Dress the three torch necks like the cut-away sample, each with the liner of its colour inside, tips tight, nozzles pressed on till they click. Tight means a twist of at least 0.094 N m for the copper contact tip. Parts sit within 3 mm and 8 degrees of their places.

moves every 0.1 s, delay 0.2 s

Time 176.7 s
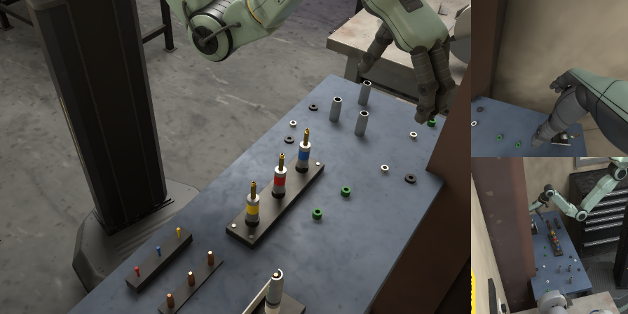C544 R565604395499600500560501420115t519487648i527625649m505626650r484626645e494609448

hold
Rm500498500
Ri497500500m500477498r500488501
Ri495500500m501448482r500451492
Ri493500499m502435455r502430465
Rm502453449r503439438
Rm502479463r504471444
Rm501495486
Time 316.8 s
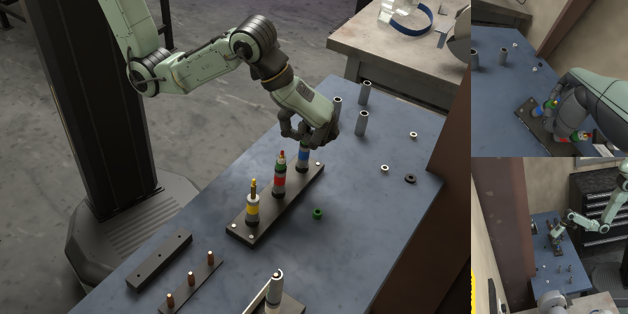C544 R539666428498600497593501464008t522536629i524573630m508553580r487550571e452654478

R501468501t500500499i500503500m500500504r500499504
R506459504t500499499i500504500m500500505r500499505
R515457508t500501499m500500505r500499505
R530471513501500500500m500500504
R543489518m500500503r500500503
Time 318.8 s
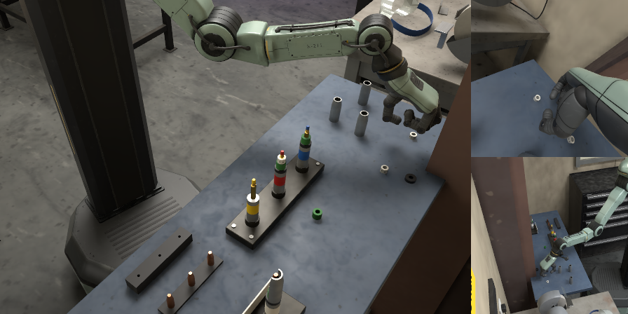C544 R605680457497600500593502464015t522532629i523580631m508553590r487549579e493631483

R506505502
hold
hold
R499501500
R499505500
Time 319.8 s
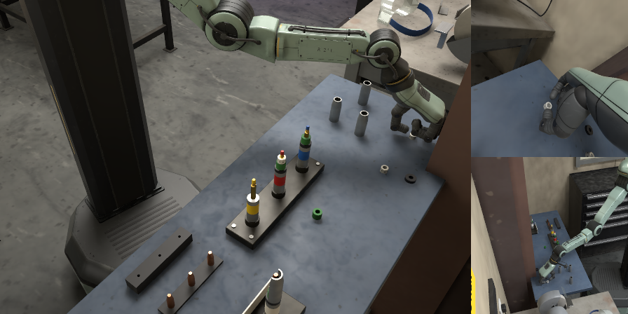C544 R611690459499600500593501464015t522532629i523580631m508553590r487549579e498626484

Ri500495500
Rt500502500i501496500
Ri501496501
Rt500502500i501496501
Rt500503500i500496501
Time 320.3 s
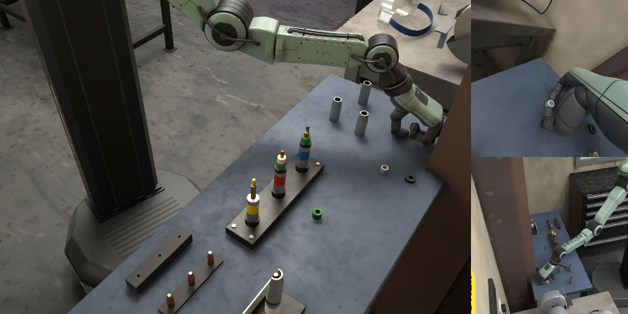C544 R611692459499600500593500464007t522537629i524574630m508553590r487549579e498626484

R499501500t500499500i499500500
R499499500t500502499i500499499m500500498r500500499
R499495500t501504497i501497497m500499496r500500496
R500489500t501505497i501496497
R500487500t501506498i501494498m500500496r500500496
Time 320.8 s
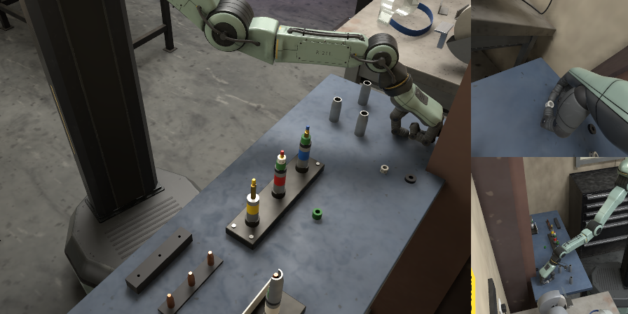C544 R611691459499600500593501464006t522537629i524571630m508553590r487548579e498626484

R499492500t500505499m500500496r500500497
Rm500500496r500500497
R500500500m500500496r500501497
Rm500500496r500501497
hold
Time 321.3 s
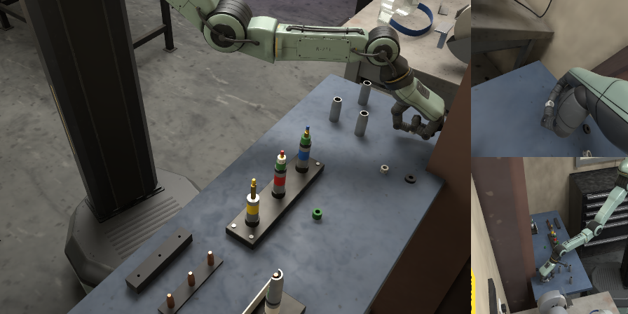C544 R611687459499600500593501464003t523539628i525570630m508552583r487549573e497627484

Rm500500496r500501497
R494496497
R483490492
R472485487500500499500m500502499r500501498
R465481483
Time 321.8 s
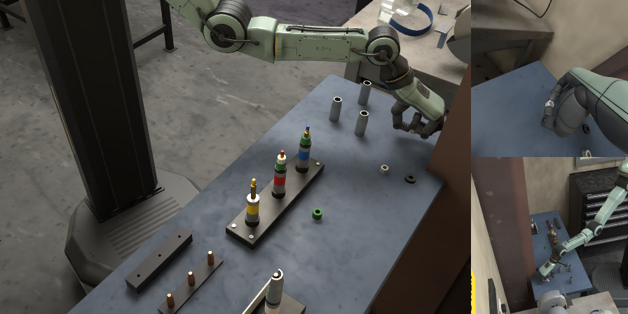C544 R610686459499600499593501464003t522539628i525570630m508552577r487550569e496628484

R462479482500500500500
R460477482499500500500
R460477483
R460476482499500501500
R459476481
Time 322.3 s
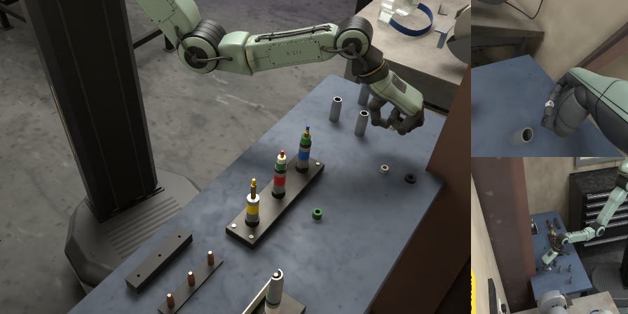C544 R591676450502600498593498464004t522539628i525570630m508554576r487551567e481641482

R460476482500500501500
R460477482500500501500
R460477482499500500500
R459477482
R459478481
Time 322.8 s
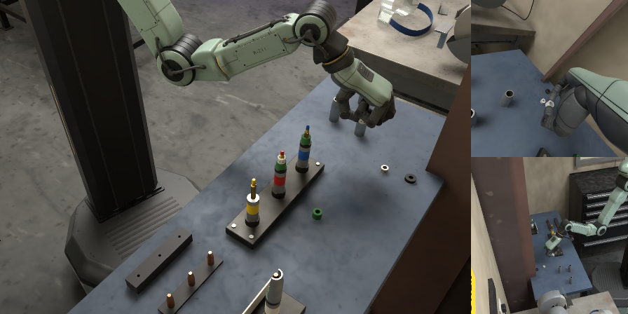C544 R570663441502600497593497464004t522539628i525570630m508554576r487551567e469647479

R460482481499500501500
R461487482
R465493484
R473501487
R482506492
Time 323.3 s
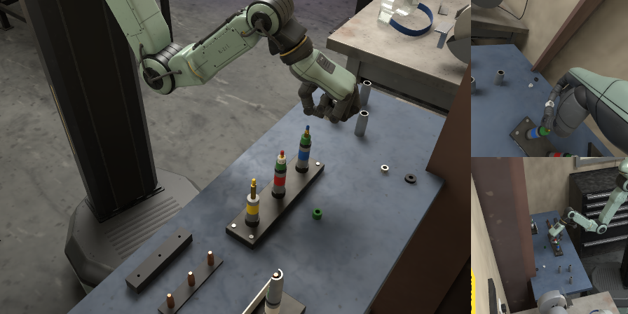C544 R548652431503600495593495464004t522539628i525570630m508554576r487551567e459651476

R492504496
hold
hold
R500501501
R499503501
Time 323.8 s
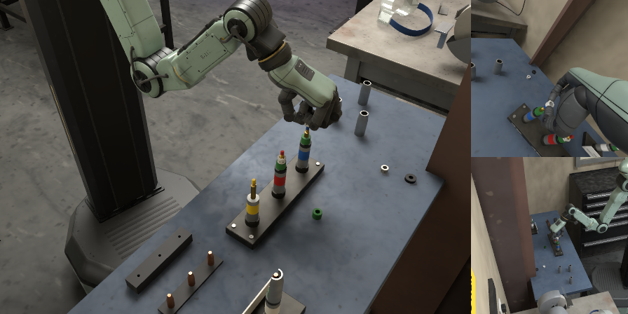C544 R539653427503600495593496464004t522539628i525570630m508554576r487551567e455653476

R499506500
R499509500
R500510500
R501509500
R501507499
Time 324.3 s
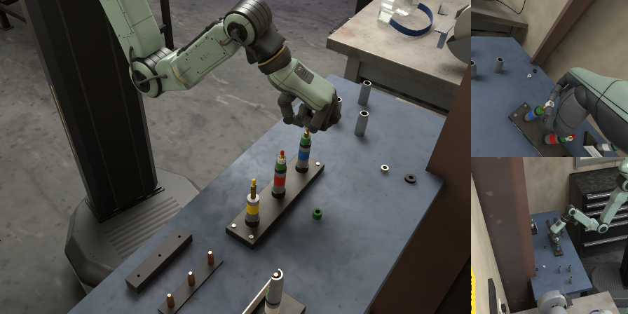C544 R539656427502600495593496464004t522539628i525570630m508554576r487551567e453653477

R501505499
R501502501
R500501502
R499502502
R497502501
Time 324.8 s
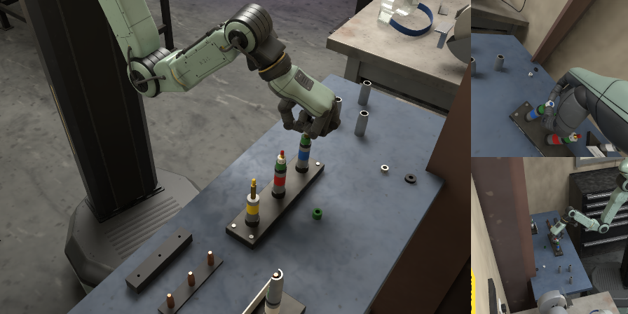C544 R539659427503600495593496464004t522539628i525570630m508554576r487551567e452654478

hold
R498500498
R500500498
R502501499
R501503500
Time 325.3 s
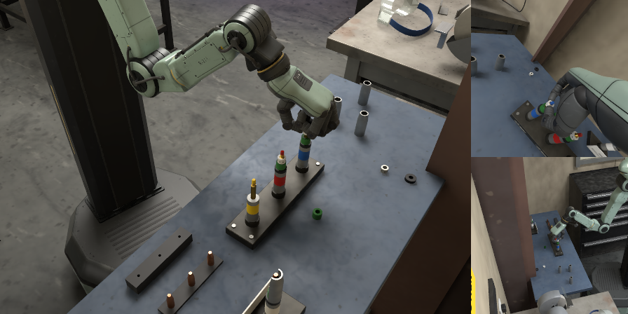C544 R539659427502600495593496464004t522540628i525570630m508554576r487551567e451654478

R500504501
R499503501
hold
hold
R500502500t501503499i501496498
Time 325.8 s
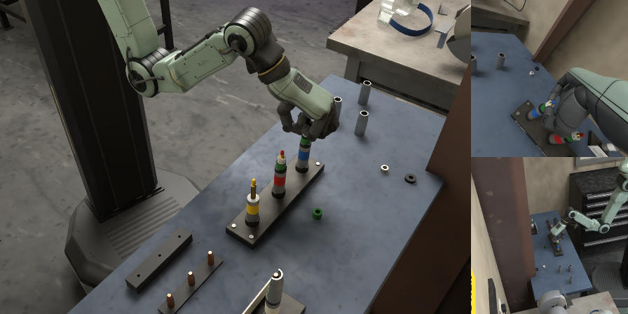C544 R539661427502600495593496464004t522539628i525570630m508554576r487551567e451654478

R499504499t500501499i500498499
Rt500499500i500501500
R500501500
R500500500t500499500i500501500
R500496500t500499500i500501500
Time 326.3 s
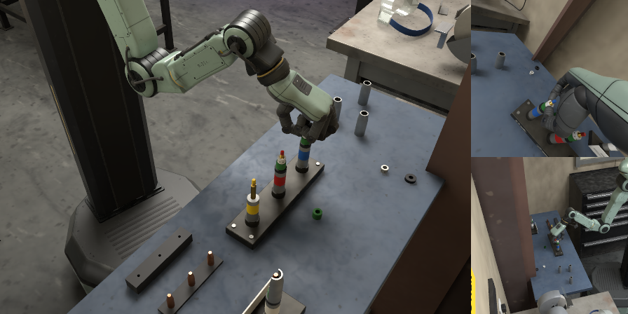C544 R539662427502600495593496464005t522538628i524571630m508554576r487551567e451655479

R500483500t500496501i500503500
R503471500t500498500i500502500m500500501r500500501
R519471499500505500500t500496500i499506500m500499503r500499502
R537481498501511500500t500494501i498508500m500499507r500499506
R547499498501513500500t500493500i498509500m500500507r500497508
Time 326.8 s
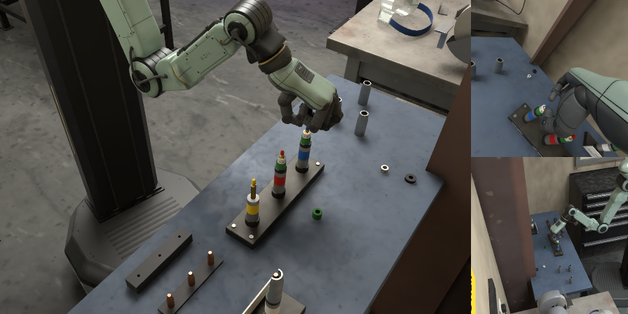C544 R540653427503600495593495463010t522535629i525574631m508554577r487551568e454653476

R549515498501514500500m500500507r500498508
R546525498501514500500t500499500m500499506r500499506
R545529498501514500500m500499505r500500504
R543532498500514500500
R542533498500514499500
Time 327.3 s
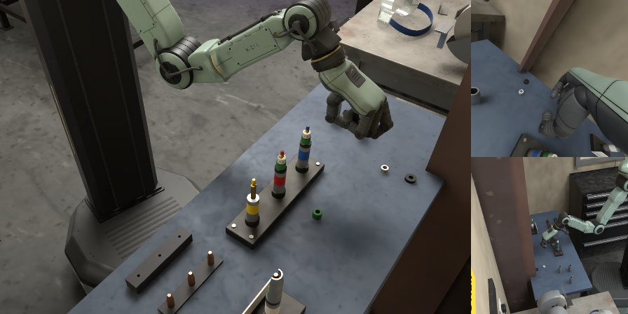C544 R565658426500600498580499440020t522529629i523583631m508553587r487548578e470646475

R539532498500513499500
R535529499500512499500
R531526500500511499500
R527522499500509499500m500500501
R525520498500508499500
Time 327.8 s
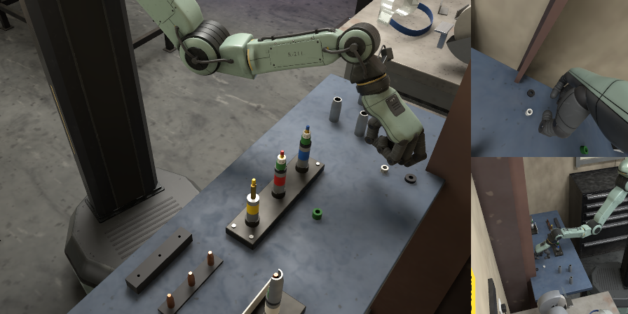C544 R586675425498600500563501422020t522529629i523584631m508552589r487548579e484637476

R523520498500507499500
R520519499500504499500
R515516499
R507509499
hold
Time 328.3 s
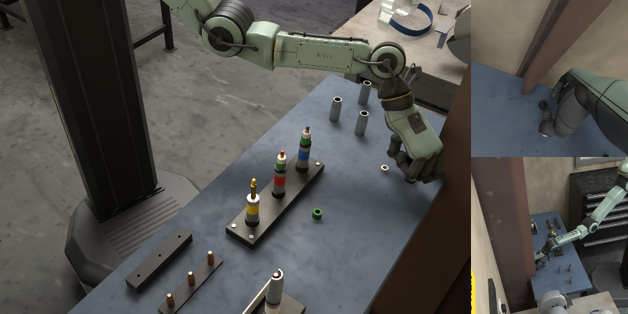C544 R599685425498600501554502416020t522529629i523584631m508552590r487548579e497624475

R499501500
hold
R500502500
R501506498
R501509497
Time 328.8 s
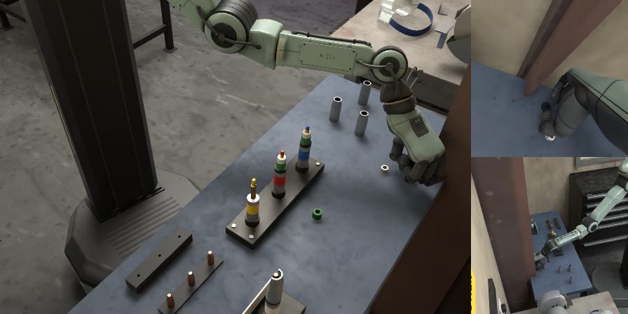C544 R600687425499600501554501416020t522529629i523584631m508552590r487548579e499621474

R500511498
R500511499t500503500i500497500
R500507500t500505500i500495500
R500504500i500495500
Ri500496500
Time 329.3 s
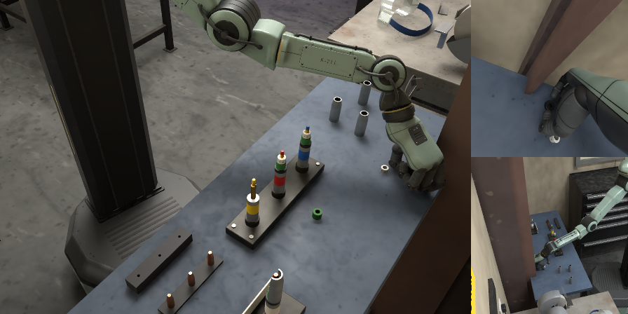C544 R601691424499600500554501416018t522530629i523582630m508552590r487548579e500620474

Ri500496501
Rt500502500i500496501
Rt500503500i500496501
Rt500502500i500499501
R499502501t500500499i500499500m500500499
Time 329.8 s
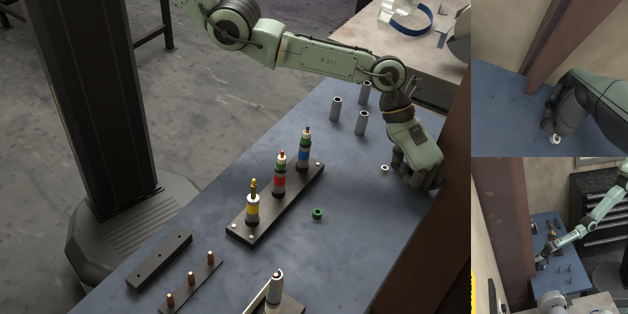C544 R601691423500600500554500416010t522535629i524575630m508552590r487548579e501619473

R498499501t501502498i501497499m500500496r500500497
R498494501t501505498i501495498r500500496
R499489501t501505498m500500496
R500487501t501506499i501494498m500500496r500500497
Rm500500496r500500497
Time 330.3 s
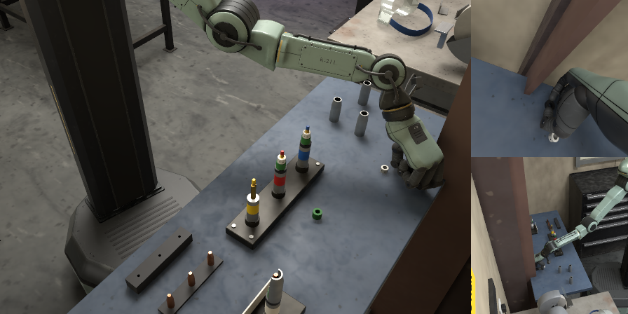C544 R600690424499600500554501416009t522536628i524574630m508553586r487548576e500620474

Rm500500496r500500497
R500500500t500506498m500500496r500501497
Rt500506497m500500496r500501497
R497496498
R490486495m500501497r500501497
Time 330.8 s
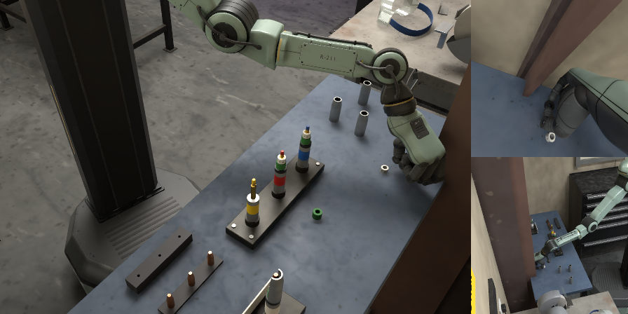C544 R600687424499600501554501416008t522536629i524574630m508553580r487549572e499621474

R481478492
R473476490
R468478489m500501499r500502499
R464479486501500500500
R459478484
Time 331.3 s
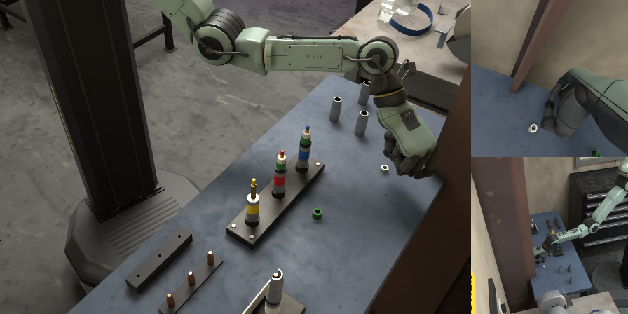C544 R591678420500600500554500416009t522536629i524574631m508554576r487550568e492629474

R456477482501499500500
R456477482
R455478482
R454480482501500501500
R453481483
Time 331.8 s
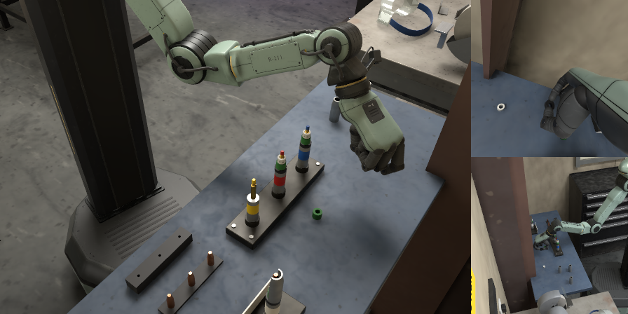C544 R569665411501600501555500416009t522536629i524574631m508554576r487552568e478640471

R453481483501499501500
R452482483
R451483483501500500500
R451485482502500500500
R451487480
